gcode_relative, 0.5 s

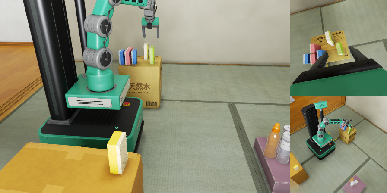R 272 555 576, -1 50 -87, 100 2 0, 84. Camera 472 -1168 995, -13 88 -46, 99 13 -3

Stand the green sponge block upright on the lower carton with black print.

M2
